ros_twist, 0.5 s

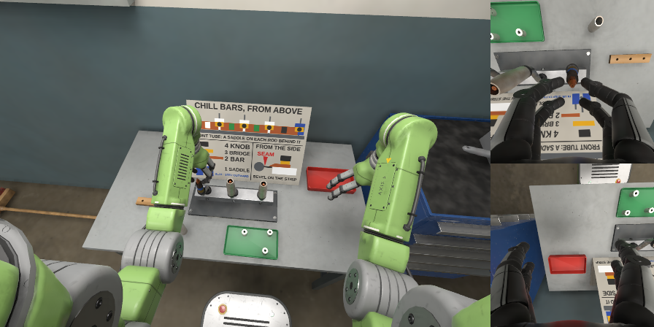R 439 -292 1042, 0 0 -100, 0 100 0, 126, tips 18 -74 147, 18 74 147, -18 74 147, -18 -74 147. L 495 197 982, 0 0 -100, 6 100 0, 24, tips 18 20 147, 18 -20 147, -18 -20 147, -18 20 146. Base. Head 5 55. Camera 105 6 1634, 57 5 -82, 9 -100 0

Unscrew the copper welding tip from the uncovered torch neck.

right_twist: {linear: {x: 0.000, y: 0.000, z: 0.000}, angular: {x: 0.00, y: 0.00, z: 0.00}}
right_gripper: {position: 0.126}
right_thumb: {thumb_x: 0.000, thumb_y: 0.000, thumb_z: 0.000}
right_index: {index_x: 0.000, index_y: 0.000, index_z: 0.000}
right_middle: {middle_x: 0.000, middle_y: 0.000, middle_z: 0.000}
right_ring: {ring_x: 0.000, ring_y: 0.000, ring_z: 0.000}
left_twist: {linear: {x: -0.001, y: -0.013, z: 0.001}, angular: {x: -0.01, y: 0.00, z: -0.71}}
left_gripper: {position: 0.024}
left_thumb: {thumb_x: 0.000, thumb_y: 0.000, thumb_z: 0.000}
left_index: {index_x: 0.000, index_y: 0.000, index_z: 0.000}
left_middle: {middle_x: 0.000, middle_y: 0.000, middle_z: 0.000}
left_ring: {ring_x: 0.000, ring_y: 0.000, ring_z: 0.000}
cmd_vel: {linear: {x: 0.000, y: 0.000}, angular: {z: 0.000}}
head: {pan: 0.00, tilt: 0.00}
